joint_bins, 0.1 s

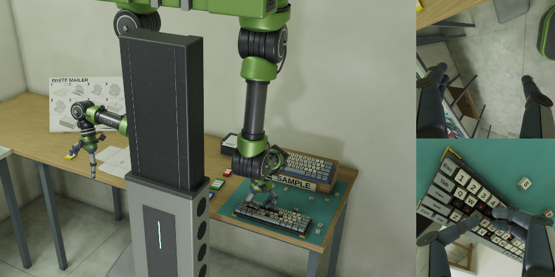R joints -3 -15 87 25 -96 45, 294 -171 831, 6 -7 -100, 71 -70 9, 20, tips 0 -19 129, 12 18 131, -12 18 131. L joints 91 -14 112 -13 -115 -18, 46 524 976, -4 36 -93, -27 -90 -33, 126, tips 0 75 145, 12 -74 147, -12 -74 147. Torso joints 834. Base. Camera -1126 -686 1933, 78 42 -47, 47 -88 0

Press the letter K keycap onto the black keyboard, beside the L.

128 128 128 128 128 128 41 128 128 128 128 128 128 128 128 128 128 128 128 128 128 128 255 128 128 128 128 128 128 128 128 128 128 128 128 128
